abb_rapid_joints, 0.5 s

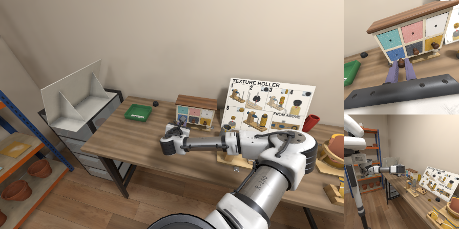R joints 49 96 -113 132 9 -85 -67, 776 45 98, 92 -15 -35, -17 -98 -3, 18. Torso joints 649. Base. Camera 254 14 610, 75 12 -65, 16 -99 0
MoveAbsJ [48.8,96.4,-113.3,132.0,9.3,-85.4,-67.0], vmax, fine, tool0;
g_MoveTo 17.9;
Set_torso [649.4];
Set_base [0.0,0.0,0.0];

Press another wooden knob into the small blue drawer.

MoveAbsJ [43.7,93.2,-118.4,124.8,-0.3,-86.9,-65.1], vmax, fine, tool0;
g_MoveTo 0.0;
Set_base [0.1,0.1,0.0];
